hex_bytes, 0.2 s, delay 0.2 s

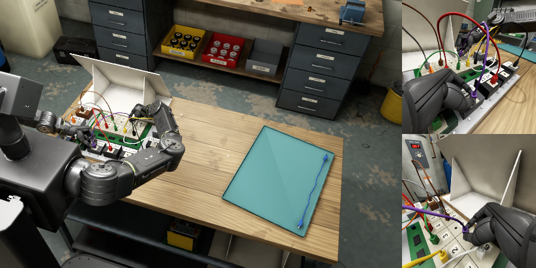R -261 1143 1113, -66 74 -13, -19 1 98, 0, tips 8 31 104, 13 48 105, 5 38 53, -9 36 47, -18 35 43. L -401 1158 970, 56 69 -46, -61 -4 -79, 0, tips 11 -31 104, 15 -49 106, 6 -38 52, -9 -36 47, -18 -35 43. Base. Camera 1214, 3 74 67, 100 -5 0

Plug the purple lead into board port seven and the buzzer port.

7E480C81B800800800FFF800800800800800800800800800800800800800800800800800800800800800FF2810800801800800800800800800800800800800800800800800800
